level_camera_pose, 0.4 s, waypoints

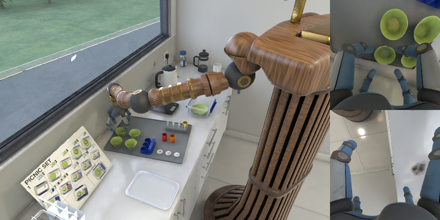R 541 982 1734, -1 100 -2, -18 2 98, 195, tips 0 -110 179, 146 0 158, 0 110 179, -146 0 157. L -320 1013 1269, 0 100 0, 71 0 -70, 95, tips 0 57 179, 58 0 179, 0 -57 179, -57 0 179. Base. Camera 1102, -1 57 82, 100 2 0
R635745683499600498482502598195t500500500i500500500m500500500r500500500 L420753567500600500571500430095t500500500i500500500m500500500r500500500 B500500500

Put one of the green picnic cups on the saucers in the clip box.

Rt500499500i499500500r501500501 L420763567500600500571500430096t500501500m500499500
